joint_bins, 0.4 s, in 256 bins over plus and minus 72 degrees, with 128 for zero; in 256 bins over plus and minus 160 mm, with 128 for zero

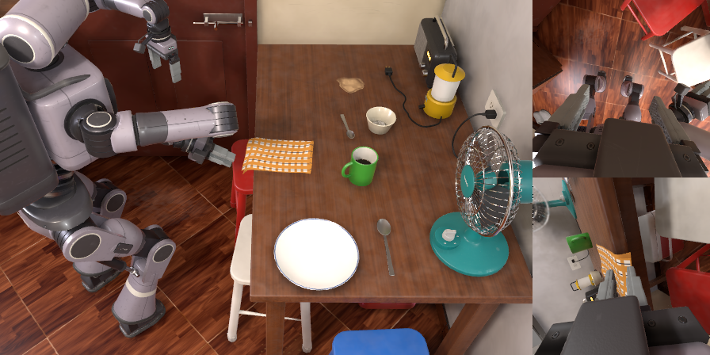R joints 86 29 -134 121 -145 115 68, 394 -309 24, 54 -73 -42, -26 34 -91, 19. L joints 100 7 -85 88 100 -96 82, 403 -11 204, 0 0 -100, 0 -100 0, 94. Torso joints 301. Camera -295 -1172 1166, 47 47 -75, 71 -70 0

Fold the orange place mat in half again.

126 114 130 113 131 121 124 189 128 128 128 128 128 128 128 255 130
